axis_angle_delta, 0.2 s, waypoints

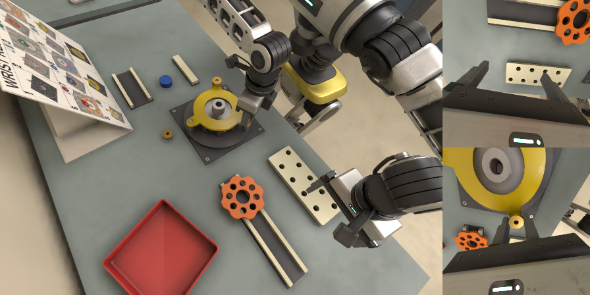R 291 132 88, 0 0 -100, -84 -54 0, 29. L 269 434 116, 0 0 -100, 0 -100 0, 110. Base. Camera 547 384 566, -27 -37 -89, -89 45 8

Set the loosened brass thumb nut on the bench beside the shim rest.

right position: 0.0 0.1 0.0; rotation: 0.00 0.00 1.00 27.5; gripper: 0.0
left position: 0.0 0.0 0.0
base: 0.0 0.0 0.0
